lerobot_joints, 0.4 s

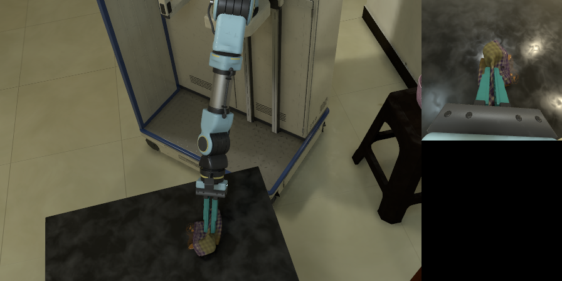R joints 55 59 -13 88 140 8 49, 487 -806 771, 26 -59 -76, -91 -41 1, 8. Torso joints 630. Camera 951 -1267 1950, -42 47 -77, 82 56 -10
{"j1.pos": 55.2, "j2.pos": 58.6, "j3.pos": -12.7, "j4.pos": 88.2, "j5.pos": 139.9, "j6.pos": 8.4, "j7.pos": 49.5, "grip.pos": 10, "t1.pos": 630.3}

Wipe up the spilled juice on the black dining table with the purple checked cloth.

{"j1.pos": 59.9, "j2.pos": 61.2, "j3.pos": -6.1, "j4.pos": 81.1, "j5.pos": 136.2, "j6.pos": 2.9, "j7.pos": 49.2, "grip.pos": 8, "t1.pos": 630.0}
